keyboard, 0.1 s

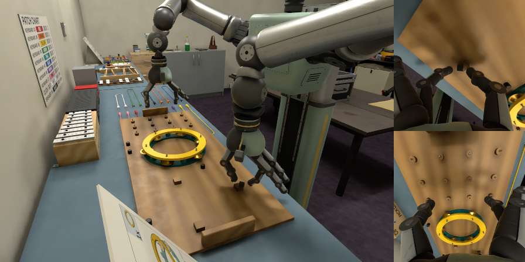R -145 301 903, 0 100 0, 93 0 35, 100, tips 0 -60 145, 23 100 131, 0 58 147, -23 103 129. L 120 371 487, 3 100 -1, -91 3 41, 26, tips 0 23 145, 23 -102 129, 0 -21 146, -23 -102 129. Base. Camera 1239, 0 43 90, 100 0 0

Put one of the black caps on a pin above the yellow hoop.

L> r1
